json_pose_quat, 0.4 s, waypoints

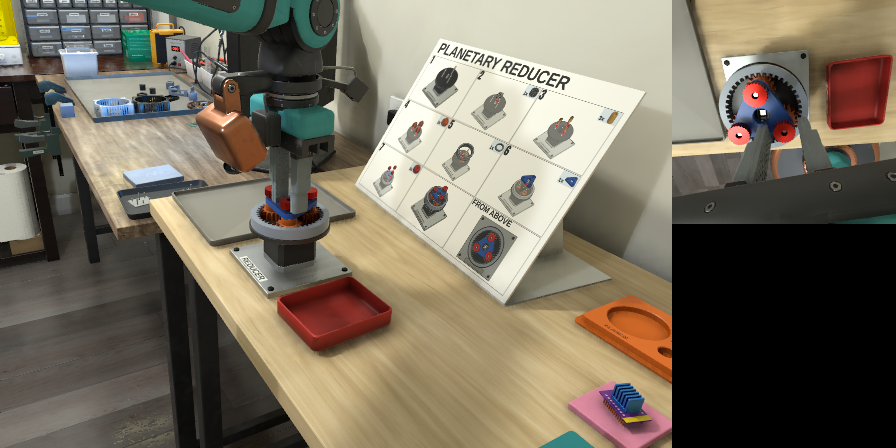R 480 236 113, 0 0 -100, 26 -97 0, 30. Camera 255 -378 394, 39 81 -43, 91 -41 5
{"arm": {"position": [0.480, 0.236, 0.113], "rotation": [0.001, -0.991, -0.131, -0.001], "gripper": 0.030}}

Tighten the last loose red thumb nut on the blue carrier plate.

{"arm": {"rotation": [0.001, -0.992, -0.130, -0.001], "gripper": 0.000}}
